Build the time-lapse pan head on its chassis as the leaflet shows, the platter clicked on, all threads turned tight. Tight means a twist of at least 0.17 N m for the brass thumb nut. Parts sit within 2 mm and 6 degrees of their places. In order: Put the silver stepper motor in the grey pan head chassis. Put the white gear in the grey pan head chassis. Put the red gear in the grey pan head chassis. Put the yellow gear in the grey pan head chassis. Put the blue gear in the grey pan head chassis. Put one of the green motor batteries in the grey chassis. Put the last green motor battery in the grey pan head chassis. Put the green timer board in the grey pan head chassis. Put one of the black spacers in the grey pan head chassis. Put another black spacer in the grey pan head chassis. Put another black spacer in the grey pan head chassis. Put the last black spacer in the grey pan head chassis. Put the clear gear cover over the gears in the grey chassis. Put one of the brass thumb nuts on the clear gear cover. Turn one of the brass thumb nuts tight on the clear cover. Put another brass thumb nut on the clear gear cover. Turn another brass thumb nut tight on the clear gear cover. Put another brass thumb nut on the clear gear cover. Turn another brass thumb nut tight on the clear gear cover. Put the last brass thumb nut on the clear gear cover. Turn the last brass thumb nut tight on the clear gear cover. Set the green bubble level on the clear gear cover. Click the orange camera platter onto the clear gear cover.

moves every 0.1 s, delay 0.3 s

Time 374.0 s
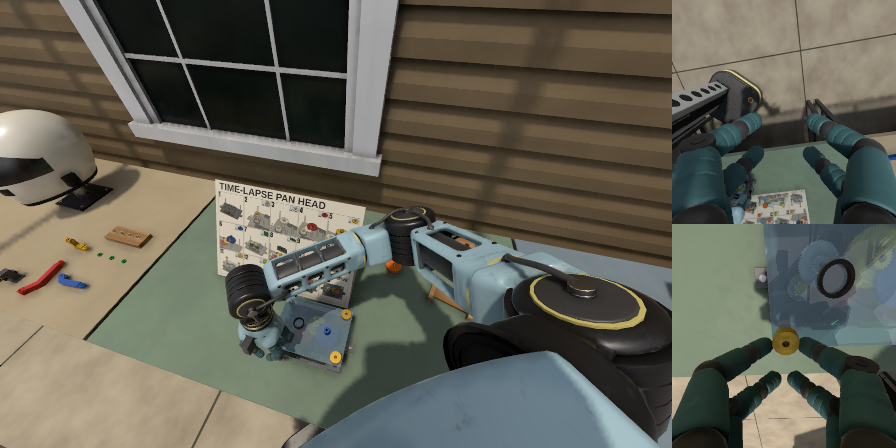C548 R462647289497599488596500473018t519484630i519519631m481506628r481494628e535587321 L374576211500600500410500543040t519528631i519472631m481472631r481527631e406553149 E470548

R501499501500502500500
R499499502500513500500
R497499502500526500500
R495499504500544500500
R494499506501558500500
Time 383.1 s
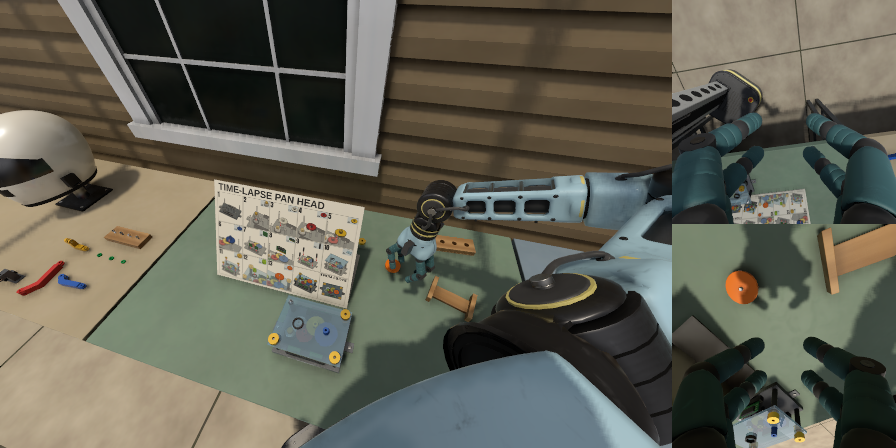C548 R543637338491599491570500429035t519474631i519526631m481525631r481475631e605553301 L374576211500600500410500543040t519528631i519472631m481472631r481527631e405553149 E470548

R462514560501470500500
R465516554502473500500
R470518547502476500500
R477520536502482499500
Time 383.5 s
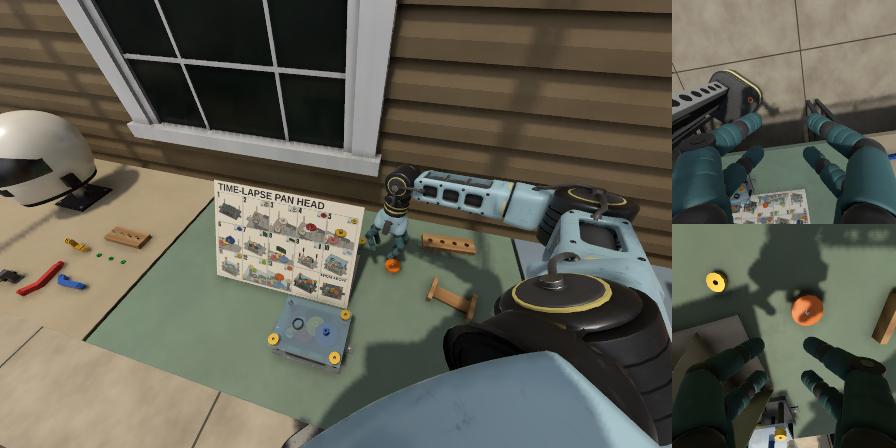C548 R532642358494599487590500457035t519474631i519526631m481525631r481475631e589572314 L374576211500600500410500543040t519528631i519472631m481472631r481527631e405553149 E470548

R484520525502487499500
R490518514
R495514507503496500500
R498509502
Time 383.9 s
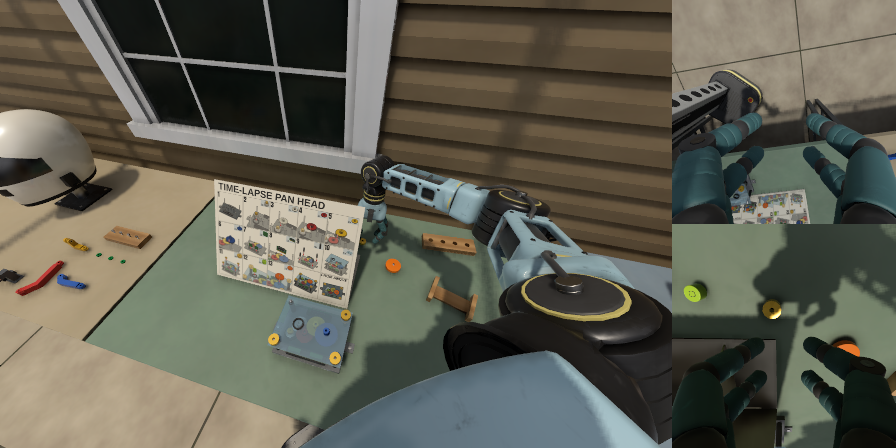C548 R523649373497599486598500480035t519474631i519526631m481525631r481475631e573579321 L374576211500600500410500543040t519528631i519472631m481472631r481527631e405553148 E470548

hold
hold
hold
hold
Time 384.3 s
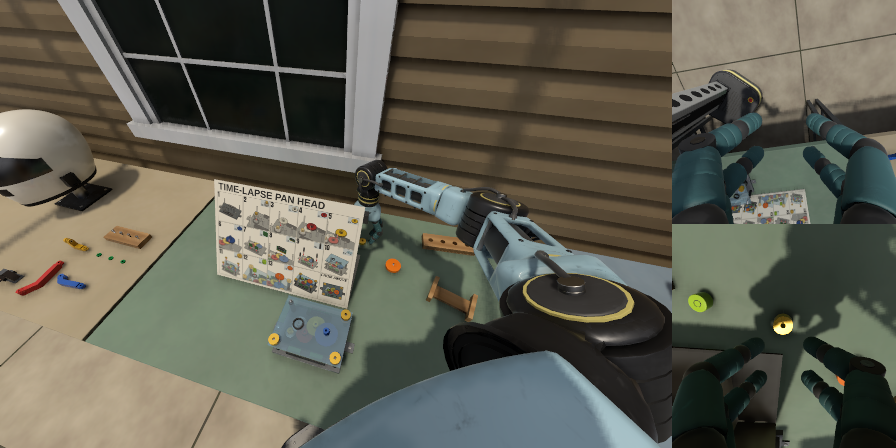C548 R522652374498599488599500483035t519474631i519526631m481525631r481475631e569580322 L374576211500600500410500543040t519528631i519472631m481472631r481527631e405553148 E470548

R500506499
R500514499
R499523499
R499528500
R499525500
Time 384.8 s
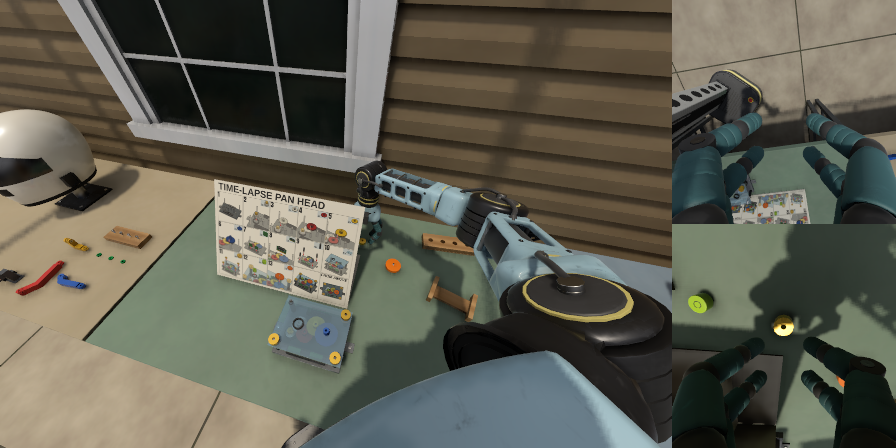C548 R522654374498599488599500483035t519474631i519526631m481525631r481475631e569581322 L374576211500600500410500543040t519528631i519472631m481472631r481527631e405553148 E470548

R500518499
R501510499
hold
hold
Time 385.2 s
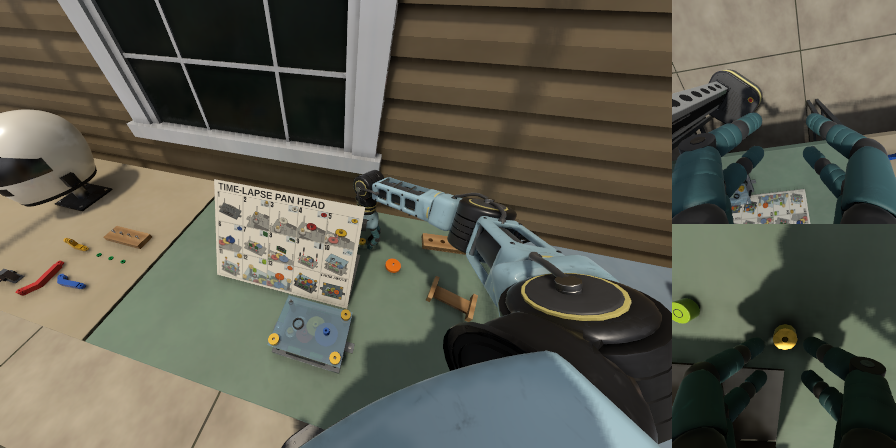C548 R522662374498599488598500483035t519474631i519526631m481525631r481475631e565584321 L374576211500600500410500543040t519528631i519472631m481472631r481527631e405553148 E470548

Rt500505500i500494500m500495500r500505500
Rt500510500m500490500
Rt500504500m500495500r500505500
Rt500504500i500494500m500495500r500505500
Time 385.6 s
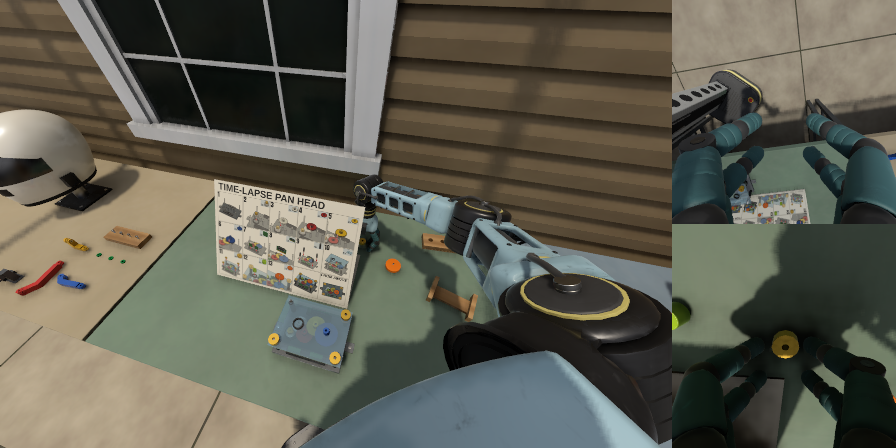C548 R522664374498599488598500483035t519475631i519526631m481525631r481475631e564585321 L374576211500600500410500543040t519528631i519472631m481472631r481527631e405553148 E470548

Rt500503500i500495500m500497500r500505500
Rt500502500i500496499m500497499r500503499
Rt500506498i500490496m500491497r500509497
Rt500511495i500483492m500484493r500515493
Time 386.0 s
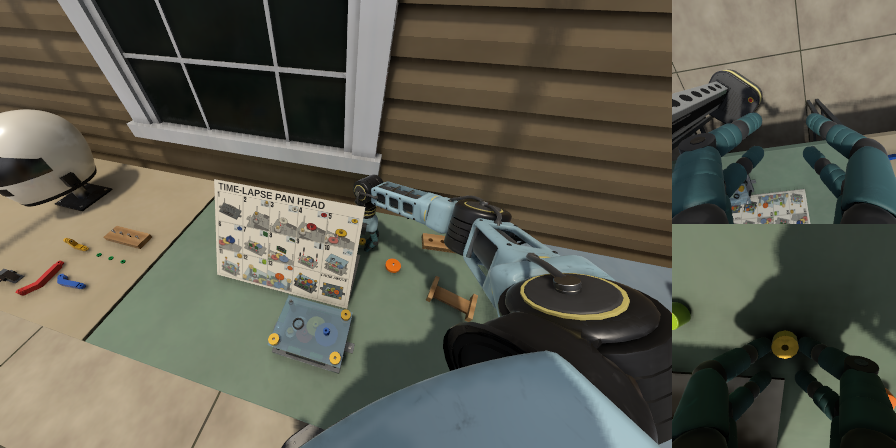C548 R522664374498599488598500483022t519481631i519519632m481518631r481481631e565585321 L374576211500600500410500543040t519528631i519472631m481472631r481527631e405553148 E470548

Rt500512495i500481492m500484493r500516493
Rt500513495i500480492m500487495r500513495
Rm500493497r500507497
hold
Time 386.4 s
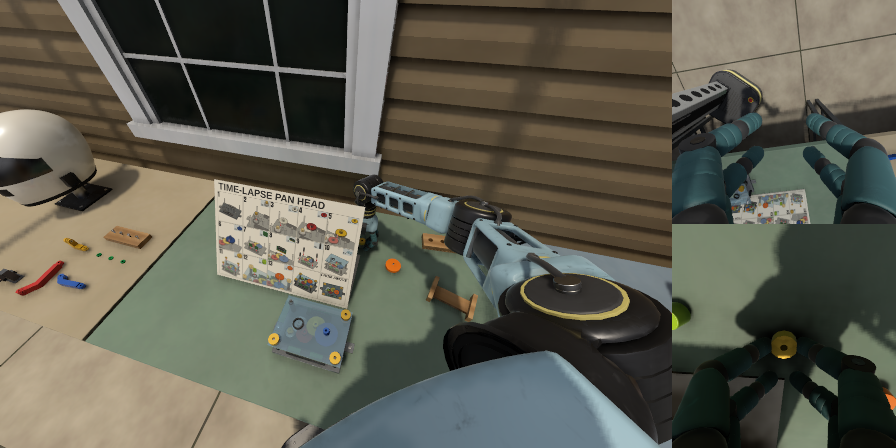C548 R522664374498599488598500483018t519483630i519517631m481507627r481491627e565585321 L374576211500600500410500543040t519528631i519472631m481472631r481527631e405553148 E470548

Rm500493497r500507497
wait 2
R501494499
R501488499
R503477499500498500500
R506467498500495500500
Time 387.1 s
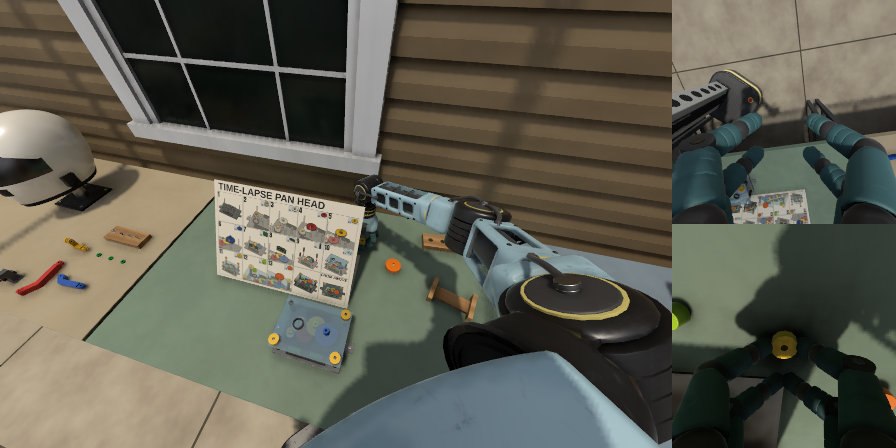C548 R522663374498599488599500483018t519484630i519517631m481505627r481493627e565584321 L374576211500600500410500543040t519528631i519472631m481472631r481527631e405553148 E470548

R512454497499491500500
R517444495499486500500
R523436494499480500500
R528433492499475500500
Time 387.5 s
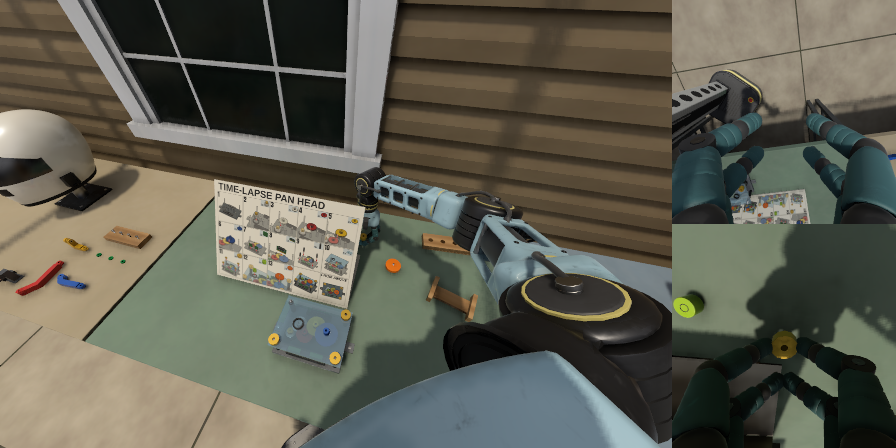C548 R523654374498599488599500488018t519484630i519517631m481505627r481493627e570581321 L374576211500600500410500543040t519528631i519472631m481472631r481527631e405553148 E470548

R530433490499473500500
R528436487499472500500
R522445479499471500500
R515455469499471500500
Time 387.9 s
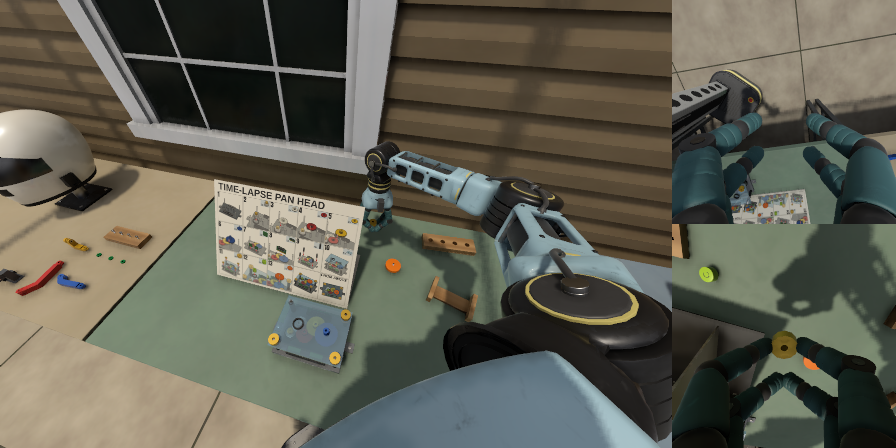C548 R532630371502599489599500517018t519484630i519517631m481505627r481493627e581571320 L374576211500600500410500543040t519528631i519472631m481472631r481527631e405553148 E470548

R505469456499471500500
R497481445499470499500
R490491436498470499500
R485497433498470500500
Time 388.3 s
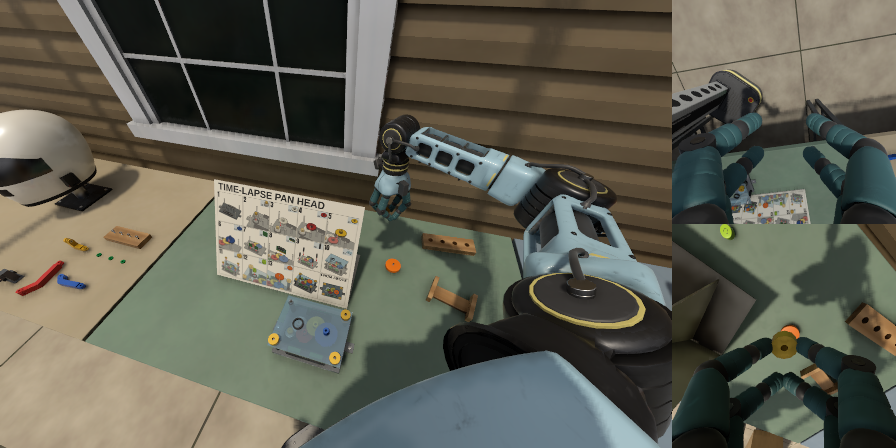C548 R536616360505599491588500548018t519484630i519517631m481505627r481493627e590564316 L374576211500600500410500543040t519528631i519472631m481472631r481527631e405553148 E470548

R478503436498471500500
R471508442498471500500
R461514453498471500500
R452520463498470500500
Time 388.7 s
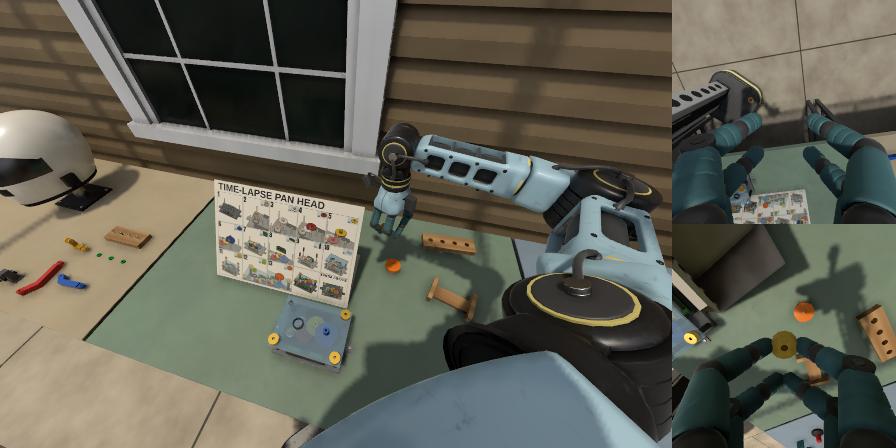C548 R531615340509599493566499575018t519484630i519517631m481505627r481493627e595561312 L374576211500600500410500543040t519528631i519472631m481472631r481527631e405553149 E470548

R444526472499470500500
R439529478499471501500
R436530482500471501500
R434531483500471501500
